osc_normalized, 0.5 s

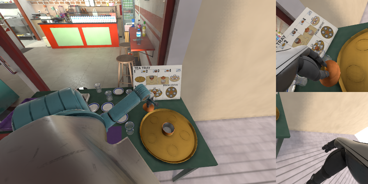R 383 -277 211, 0 0 -100, 100 0 0, 96, tips 15 -12 123, 21 106 124, 4 106 125. L 432 386 134, 0 0 -100, -89 -46 0, 11, tips 15 -34 125, 21 -60 126, 4 -59 125. Base. Head 52 42. Camera 85 66 672, 46 59 -67, 79 -62 0

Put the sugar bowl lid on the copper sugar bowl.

[0.000, 0.000, 0.000, 0.000, 0.000, 0.000, -1.00, 0.000, 0.000, 0.000, 0.000, 0.000, 0.000, 0.000, 0.000, 0.000, 0.055, -0.532, 0.025, 0.003, -0.005, -0.226, 1.00, 0.000, 0.000, 0.000, 0.000, 0.000, 0.000, 0.000, 0.000, 0.000, 0.000, 0.000, 0.000, 0.000, 0.000]
